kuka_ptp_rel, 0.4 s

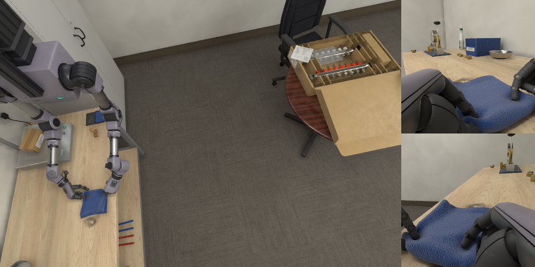R joints -1 -6 76 54 -44 -26, 440 -53 17, -1 68 -73, 99 12 10, 17, tips 15 24 124, 22 68 125, 5 43 74, -11 40 66, -27 37 59. L joints -5 -4 79 63 -39 -40, 437 69 19, 12 -64 -76, -96 13 -26, 0, tips 14 -39 125, 21 -58 127, 5 -45 63, -12 -43 56, -28 -40 51. Torso joints 719. Base. Camera 776 785 1386, -45 -5 -89, 7 99 -9

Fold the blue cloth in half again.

R: PTP_REL {A1 1.07, A2 -0.74, A3 -0.28, A4 -4.05, A5 -1.26, A6 3.92}
R: GRIP(8.3)
R: SET_thumb({thumb_x 0.1, thumb_y 3.9, thumb_z 0.1})
R: SET_index({index_x -0.6, index_y -5.1, index_z 0.5})
